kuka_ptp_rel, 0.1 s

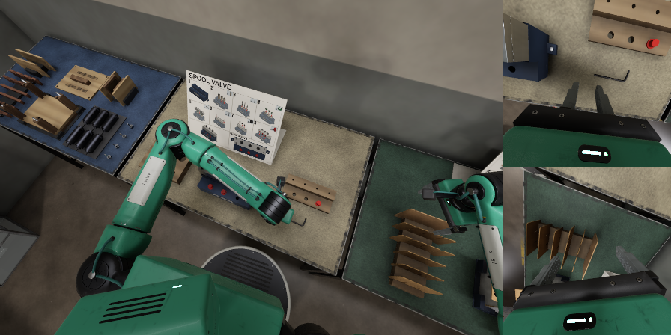R joints 90 79 -74 102 -87 106 91, 502 -518 233, 0 0 -100, 92 39 0, 110. L joints 88 6 -95 116 78 -89 106, 393 -85 92, 15 -1 -99, -9 -100 -1, 33. Torso joints 598. Base. Camera 209 -113 942, 36 18 -92, 31 -95 -7

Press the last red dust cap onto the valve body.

R: GRIP(110.0)
L: PTP_REL {A1 -0.21, A2 -2.49, A3 0.27, A4 -4.12, A5 0.10, A6 0.09, A7 -1.64}
